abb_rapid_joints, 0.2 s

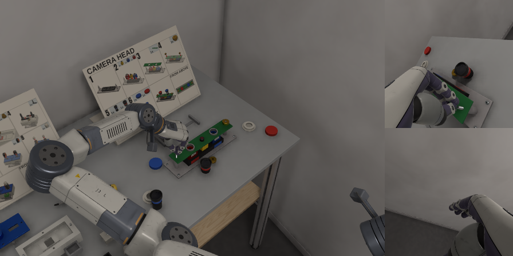R joints 117 13 -83 93 -100 96 -101, 519 42 274, 0 0 -100, 100 0 0, 96, tips 15 -12 123, 21 106 124, 4 106 125, -13 107 122, -28 104 102. L joints 62 143 -81 110 134 -43 -55, 195 638 100, 1 14 -99, -100 8 0, 0, tips 16 -44 123, 24 -51 126, 6 -49 124, -9 -41 57, -22 -41 52. Torso joints 606. Base. Camera -17 -206 1097, 21 67 -72, 95 -30 0
T_ROB_R: MoveAbsJ [116.9,13.0,-82.7,93.4,-99.6,95.5,-100.7], vmax, fine, tool0;
T_ROB_R: g_MoveTo 96.0;
T_ROB_R: Set_thumb [15.0,-11.9,123.1];
T_ROB_R: Set_index [21.1,105.6,124.2];
T_ROB_R: Set_middle [4.0,106.2,125.3];
T_ROB_R: Set_ring [-12.5,106.7,121.6];
T_ROB_R: Set_little [-28.1,104.4,102.2];
T_ROB_L: MoveAbsJ [61.8,143.0,-80.9,109.8,133.5,-43.3,-54.9], vmax, fine, tool0;
T_ROB_L: g_MoveTo 0.0;
T_ROB_L: Set_thumb [15.7,-44.4,123.2];
T_ROB_L: Set_index [23.7,-50.8,125.7];
T_ROB_L: Set_middle [6.3,-48.8,124.4];
T_ROB_L: Set_ring [-9.5,-41.0,57.3];
T_ROB_L: Set_little [-21.6,-40.7,51.9];
Set_torso [605.6];
Set_base [0.0,0.0,0.0];

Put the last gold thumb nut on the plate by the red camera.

T_ROB_L: g_MoveTo 21.6;
T_ROB_L: Set_thumb [14.7,-13.4,128.2];
T_ROB_L: Set_index [20.7,-90.8,128.6];
T_ROB_L: Set_middle [5.3,-35.8,89.4];
T_ROB_L: Set_ring [-9.5,-40.0,60.4];
T_ROB_L: Set_little [-21.6,-40.7,53.9];
Set_base [-0.1,-0.1,0.0];
